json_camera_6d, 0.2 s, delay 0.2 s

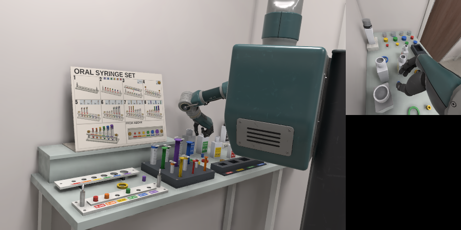R 140 92 1424, -13 79 60, 99 8 11, 23, tips 15 28 125, 23 66 126, 7 66 125, -10 40 66, -21 39 60. Base. Camera 411, 10 -98 -15
{"arm": {"position": [0.140, 0.092, 1.424], "rotation": [-0.044, -0.613, 0.788, 0.990, 0.077, 0.115], "gripper": 0.023, "thumb": [0.015, 0.028, 0.125], "index": [0.023, 0.066, 0.126], "middle": [0.007, 0.066, 0.125], "ring": [-0.010, 0.040, 0.066], "little": [-0.021, 0.039, 0.060]}, "base": [0.000, 0.000, 0.000]}

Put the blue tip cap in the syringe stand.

{"arm": {"position": [0.146, 0.159, 1.450], "rotation": [0.013, -0.620, 0.784, 0.993, 0.097, 0.060], "gripper": 0.023, "thumb": [0.015, 0.028, 0.125], "index": [0.023, 0.066, 0.126], "middle": [0.007, 0.066, 0.125], "ring": [-0.010, 0.041, 0.065], "little": [-0.021, 0.039, 0.060]}, "base": [0.000, 0.000, 0.000]}
